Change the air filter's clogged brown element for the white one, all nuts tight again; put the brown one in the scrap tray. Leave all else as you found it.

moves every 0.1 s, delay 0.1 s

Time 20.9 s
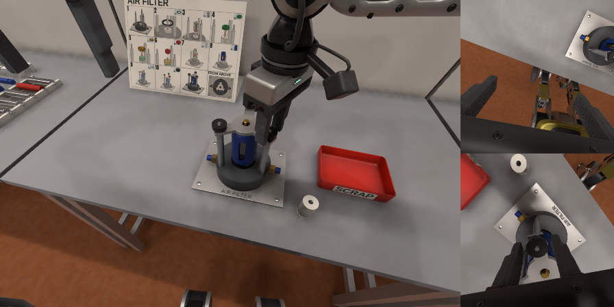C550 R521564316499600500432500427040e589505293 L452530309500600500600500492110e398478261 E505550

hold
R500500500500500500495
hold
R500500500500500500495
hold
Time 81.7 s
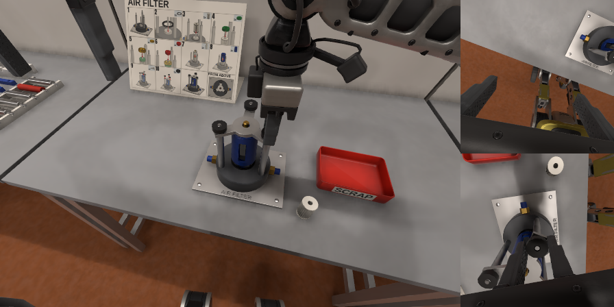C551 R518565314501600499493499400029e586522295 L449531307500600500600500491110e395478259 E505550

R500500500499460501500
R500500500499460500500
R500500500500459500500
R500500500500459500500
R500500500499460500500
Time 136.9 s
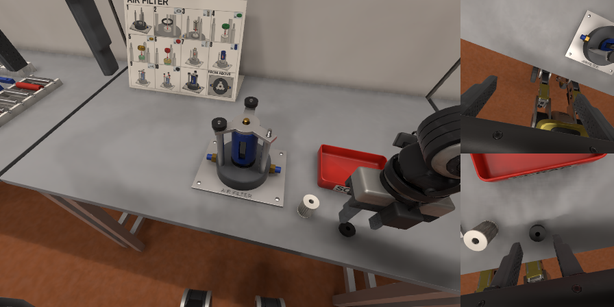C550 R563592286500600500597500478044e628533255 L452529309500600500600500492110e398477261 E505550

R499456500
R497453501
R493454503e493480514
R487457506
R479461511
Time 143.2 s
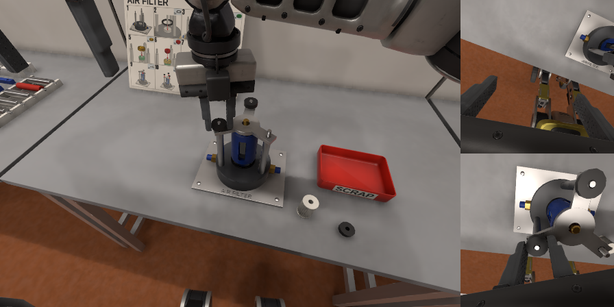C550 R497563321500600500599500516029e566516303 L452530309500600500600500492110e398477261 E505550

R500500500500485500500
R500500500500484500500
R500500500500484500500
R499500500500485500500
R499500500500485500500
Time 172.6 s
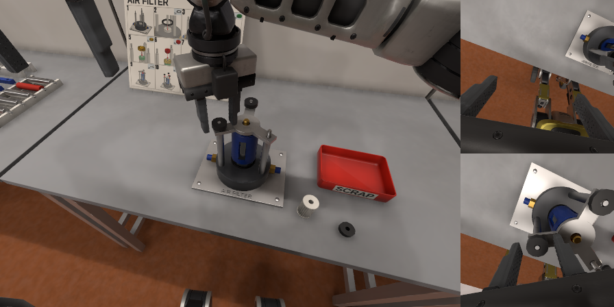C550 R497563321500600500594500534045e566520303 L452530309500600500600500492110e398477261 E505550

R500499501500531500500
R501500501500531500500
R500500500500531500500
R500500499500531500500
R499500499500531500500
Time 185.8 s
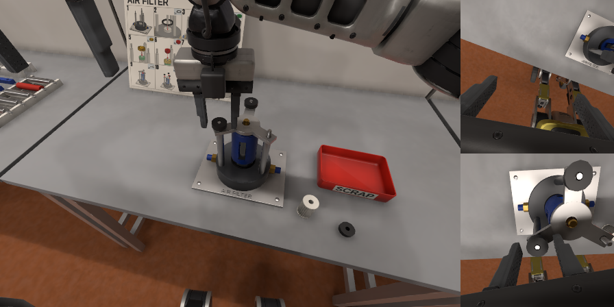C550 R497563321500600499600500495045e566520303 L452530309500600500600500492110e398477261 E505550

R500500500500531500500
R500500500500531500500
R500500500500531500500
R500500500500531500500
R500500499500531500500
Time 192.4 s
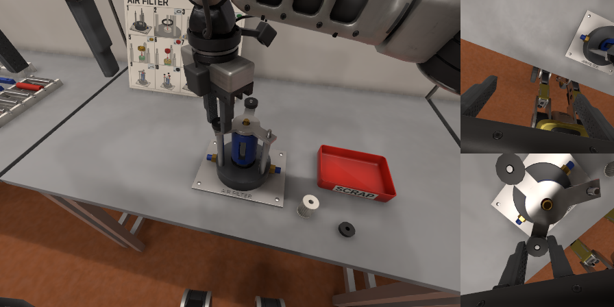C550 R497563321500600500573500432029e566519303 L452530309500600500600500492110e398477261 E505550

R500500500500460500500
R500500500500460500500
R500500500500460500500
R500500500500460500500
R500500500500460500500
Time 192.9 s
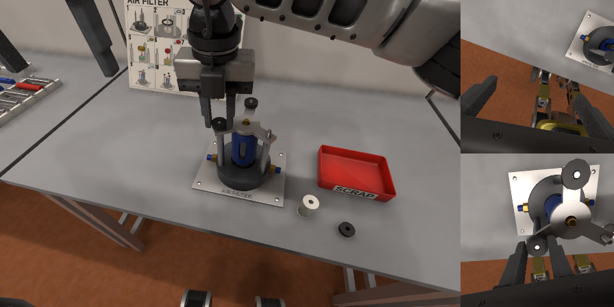C550 R497563321500600500600500500029e566520303 L452530309500600500600500492110e398477261 E505550

R500499500500460500500
R501499500500460500500
R501499500500459500500
R500499500500467500500
R500500500500483500500
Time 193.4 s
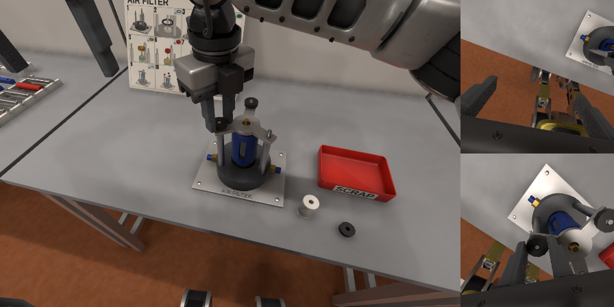C550 R498563321500600500574500567029e566521303 L452530309500600500600500492110e398477261 E505550

hold
hold
hold
hold
R500499500
hold
R500498500
hold
R500500500
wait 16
R500500500500500500516
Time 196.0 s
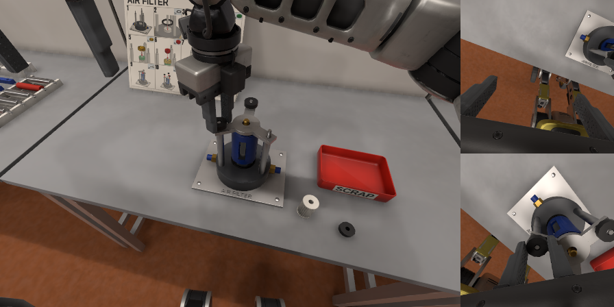C550 R498563321500600500568500573029e566521303 L452530309500600500600500492110e398477261 E505550

hold
hold
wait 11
R500500500500504500500
R500500500500515500500
R500500500500526500500
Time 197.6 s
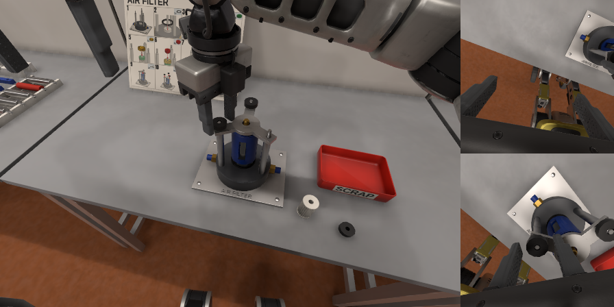C550 R498563321500600500569500573045e566521303 L452530309500600500600500492110e398477261 E505550

R500500500500531500500
R500500500500531500500
R500500500500531500500
R500500500500531500500
R500500500500531500500
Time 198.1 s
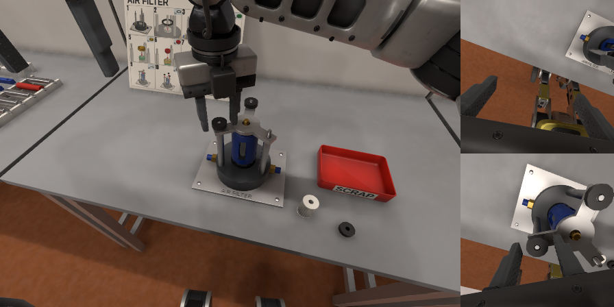C550 R498563321500600500595500532045e566521303 L452530309500600500600500492110e398477261 E505550

R500500500500531500500
R500500500500531500500
R500500500500531500500
R500500500500531500500
R500500500500531500500
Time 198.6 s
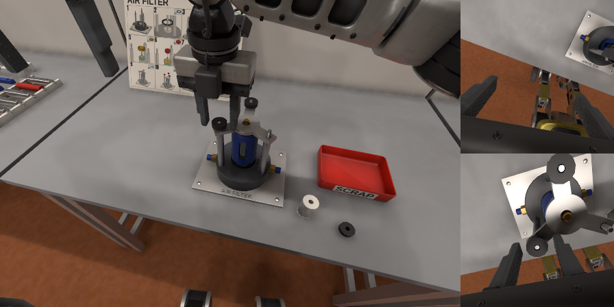C550 R498563321500600500595500469045e566520303 L452530309500600500600500492110e398477261 E505550

R500500500500531500500
R500500500500531500500
R500500500500531500500
R500500500501531500500
R500500500501531500500
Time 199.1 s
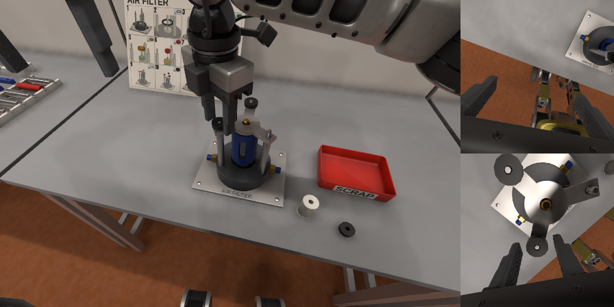C550 R497563321500600500562500422045e566519303 L452530309500600500600500492110e398477261 E505550

R500500500500531500500
R500500500500531501500
R500500500500531501500
R500500500500531500500
R500500500500531500500
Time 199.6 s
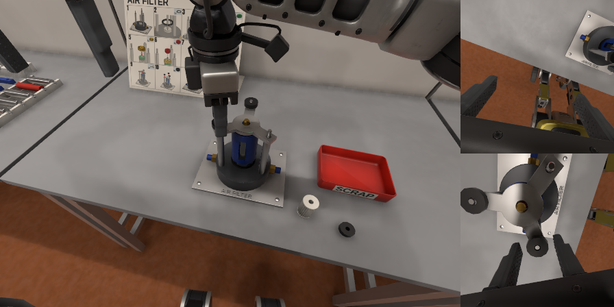C550 R498563321500600500509500400045e567518303 L452530309500600500600500492110e398477261 E505550

R499500500500531500500
R500500500500531500500
R500500500500531500500
R500500500500531500500
R500500500500527500500
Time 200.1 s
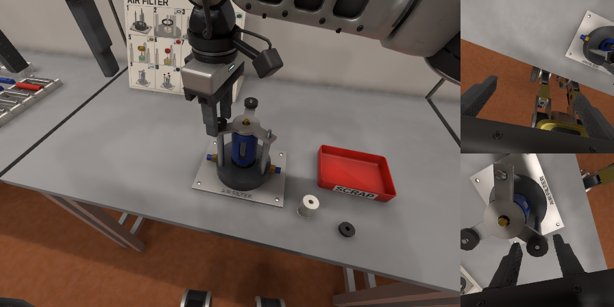C550 R497563321500600500453500412045e567516303 L452530309500600500600500492110e398477261 E505550

R500500500500516500500
hold
hold
hold
hold
hold
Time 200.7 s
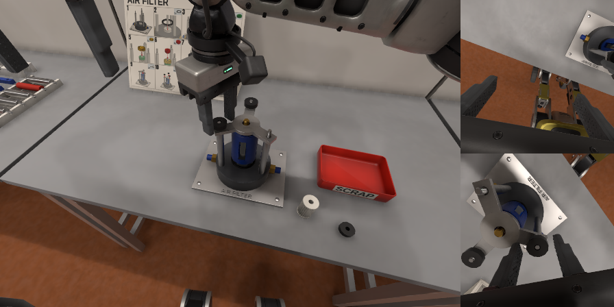C550 R497563322500600500432500427045e567516303 L452530309500600500600500492110e398477261 E505550

hold
R500500500500500500496
hold
R500500500500500500496
hold
R500500500500500500496
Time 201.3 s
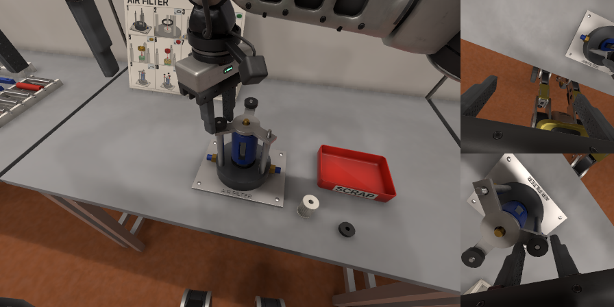C550 R497563322500600500432500427037e567516303 L452530309500600500600500492110e398477261 E505550

hold
R500500500500500500496
hold
R500500500500500500496
hold
R500500500500500500496
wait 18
R500500500500495500500
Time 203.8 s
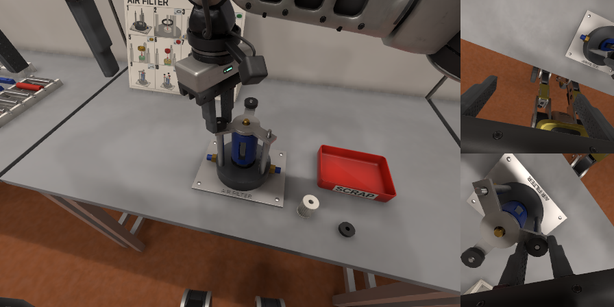C550 R497563321500600500432500427029e567516303 L452530309500600500600500492110e398477261 E505550

R500500500500480500500
R500500500500466500500
R500500500500461500500
R500500500500460500500
R500500500500460500500
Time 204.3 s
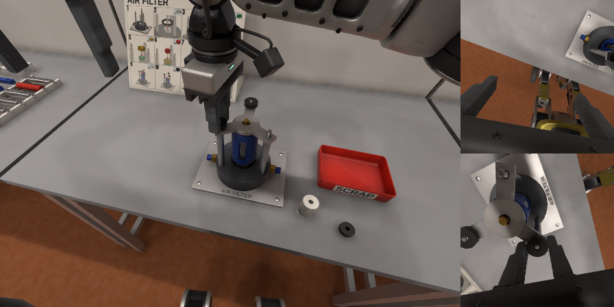C550 R497563321500600500461500408029e567517303 L452530309500600500600500492110e398477261 E505550

R500500500500460500500
R500500500500460500500
R500500500500460500500
R500500500500460500500
R500500500500460500500
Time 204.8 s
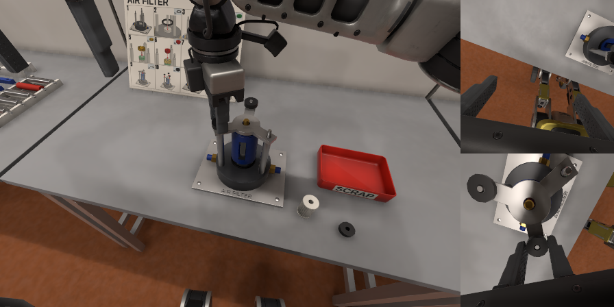C550 R497563321500600500540500408029e567519303 L452530309500600500600500492110e398477261 E505550

R500500500500459500500
R500500500500459500500
R500500500500460500500
R500500500500460500500
R500500500500460500500
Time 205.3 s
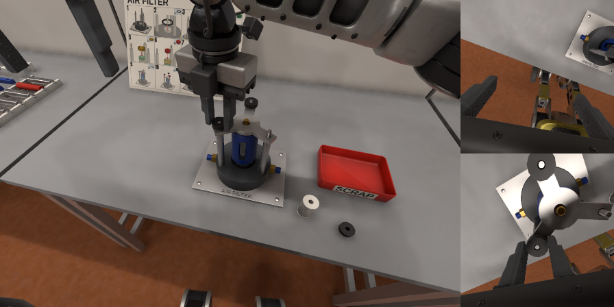C550 R497562321500600500589500454029e566520303 L452530309500600500600500492110e398477261 E505550

R500500500500460500500
R500500500500460500500
R500500500500460500500
R500500500500460500500
R500500500500460500500
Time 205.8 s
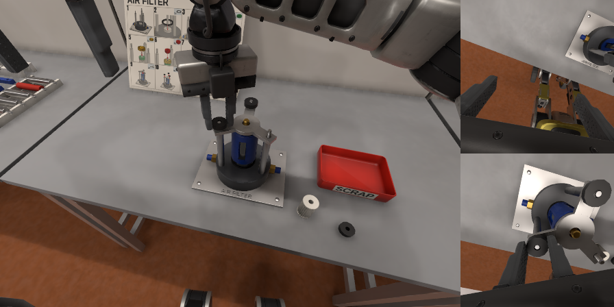C550 R497562321500600500594500533029e566521303 L452530309500600500600500492110e398477261 E505550

R500500500500464500500
R500500500500479500500
hold
hold
hold
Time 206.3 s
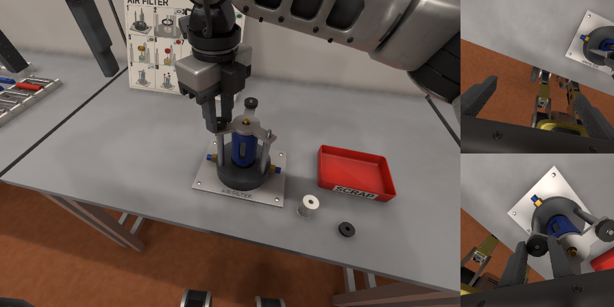C550 R498562321500600500568500573029e566522303 L452530309500600500600500492110e398477261 E505550

hold
R500499500
hold
hold
R500498500
R500500500
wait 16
R500500500500500500516
hold
hold
hold
hold
hold
hold
hold
hold
hold
hold
hold
hold
hold
R500500500500500500496
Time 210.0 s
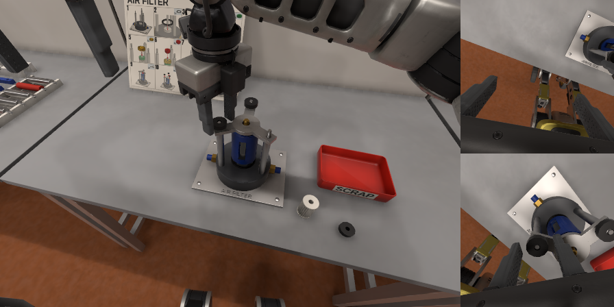C550 R498562321500600500568500573045e566522303 L452530309500600500600500492110e398477261 E505550

hold
R500500500500500500496
hold
R500500500500500500496
hold
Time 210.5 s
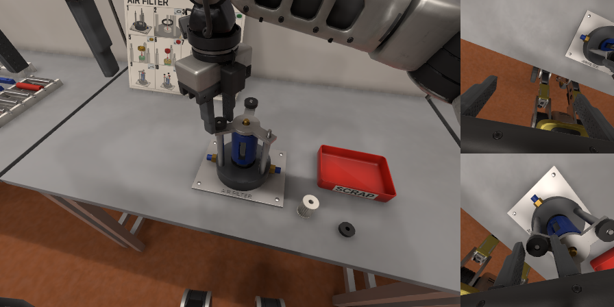C550 R498562321500600500568500573037e566522303 L452530309500600500600500492110e398477261 E505550

R500500500500500500496
hold
R500500500500500500496
hold
R500500500500500500496
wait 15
R500500500500500500516
hold
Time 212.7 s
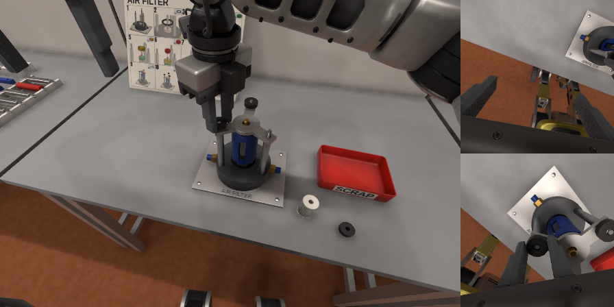C550 R498562321500600500568500573029e566522303 L452530309500600500600500492110e398477261 E505550

hold
hold
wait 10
R500500500500506500500
R500500500500518500500
R500500500500527500500
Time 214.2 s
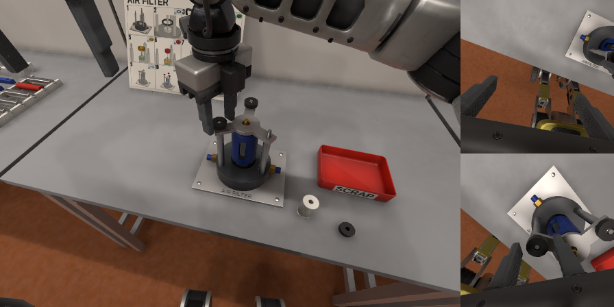C550 R498562321500600500570500571045e566522303 L452530309500600500600500492110e398477261 E505550

R500500500500531500500
R500500500500531500500
R500500500500531500500
R500500500500531500500
R500500500500531500500
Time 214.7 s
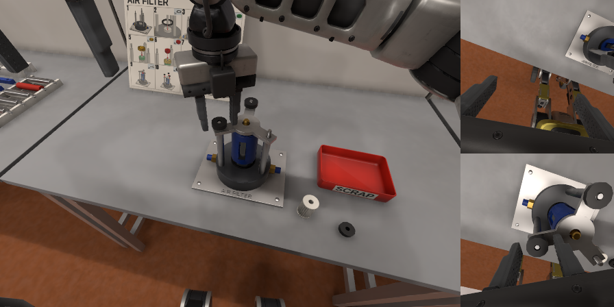C550 R497562321500600500596500530045e566521303 L452530309500600500600500492110e398477261 E505550

R500500500500531500500
R500500500500531500500
R500500500500531500500
R500500499500531500500
R500500500500531500500
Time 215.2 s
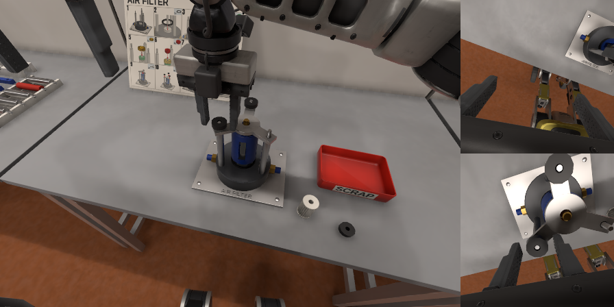C550 R498562321500600500594500467045e566520303 L452530309500600500600500492110e398477261 E505550

R500500500500531500500
R500500500500531500500
R500500500500531500500
R500500500500531500500
R500500501500531500500
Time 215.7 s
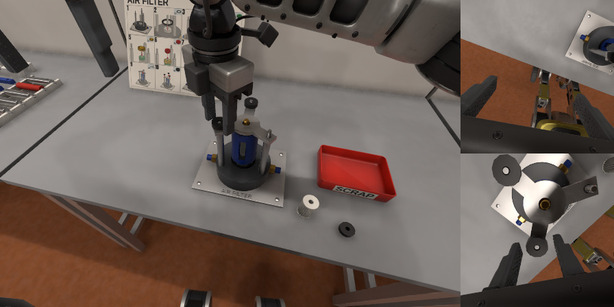C550 R497562321500600500560500420045e566519303 L452530309500600500600500492110e398477261 E505550

R500500500500531500500
R500500500500531500500
R500500500500531500500
R500500500500531500500
R500500499500531500500
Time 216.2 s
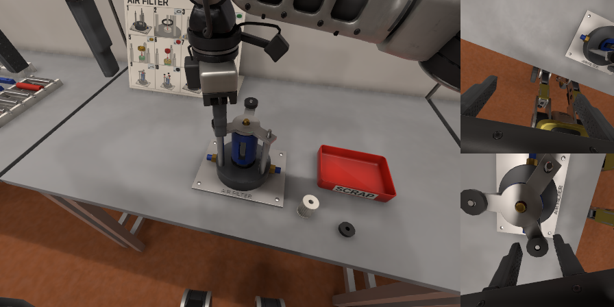C550 R497562321500600500507500400045e566518303 L452530309500600500600500492110e398477261 E505550

R500500499500531500500
R500500500500531500500
R500500501500531500500
R500500501500531500500
R500500500500526500500
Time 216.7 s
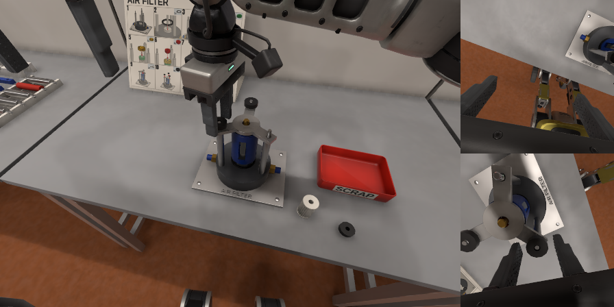C550 R497563321500600500451500413045e567517303 L452530309500600500600500492110e398477261 E505550

hold
R500500499500503500500
hold
R500500500
hold
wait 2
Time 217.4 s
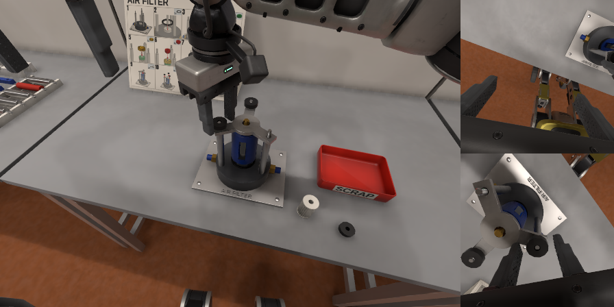C550 R497562321500600500432500427045e567516303 L452530309500600500600500492110e398477261 E505550

R500500500500500500496
hold
hold
R500500500500500500496
hold
R500500500500500500496
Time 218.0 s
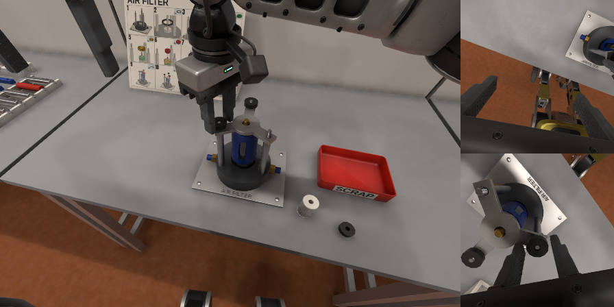C550 R497562321500600500432500427037e567516303 L452530309500600500600500492110e398477261 E505550

hold
R500500500500500500496
hold
R500500500500500500496
hold
R500500500500500500496
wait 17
R500500500500497500500
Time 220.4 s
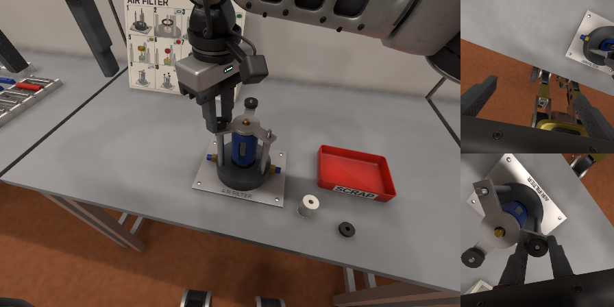C550 R497562321500600500432500427029e567516303 L452530309500600500600500492110e398477261 E505550

R500500500500491500500
R500500500500486500500
R500500500500485500500
R500500500500485500500
R500500500500484500500
